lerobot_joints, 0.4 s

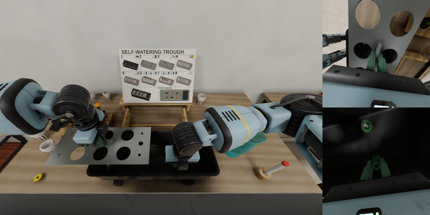R joints 97 26 -104 125 73 -80 101, 305 -71 902, 0 0 -100, 1 -100 0, 22. L joints 109 56 -99 130 -92 84 -16, 357 226 993, 0 0 -100, 100 0 0, 8. Torso joints 484. Base. Head 0 46. Camera 138 0 1408, 70 0 -72, 0 -100 0
{"right_j1.pos": 96.7, "right_j2.pos": 26.1, "right_j3.pos": -104.0, "right_j4.pos": 125.3, "right_j5.pos": 73.3, "right_j6.pos": -80.2, "right_j7.pos": 101.2, "right_grip.pos": 20, "left_j1.pos": 109.1, "left_j2.pos": 55.7, "left_j3.pos": -99.0, "left_j4.pos": 129.6, "left_j5.pos": -92.1, "left_j6.pos": 84.4, "left_j7.pos": -15.9, "left_grip.pos": 7, "t1.pos": 484.0, "forward.pos": 0.0, "left.pos": 0.0, "turn_left.pos": 0.0, "pan.pos": 0.0, "tilt.pos": 45.8}

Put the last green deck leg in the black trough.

{"right_j1.pos": 94.0, "right_j2.pos": 25.7, "right_j3.pos": -105.9, "right_j4.pos": 123.5, "right_j5.pos": 69.7, "right_j6.pos": -78.7, "right_j7.pos": 100.9, "right_grip.pos": 0, "left_j1.pos": 109.1, "left_j2.pos": 55.7, "left_j3.pos": -98.9, "left_j4.pos": 129.6, "left_j5.pos": -92.1, "left_j6.pos": 84.4, "left_j7.pos": -15.9, "left_grip.pos": 0, "t1.pos": 484.1, "forward.pos": 0.0, "left.pos": -0.1, "turn_left.pos": 0.0, "pan.pos": 0.0, "tilt.pos": 45.8}
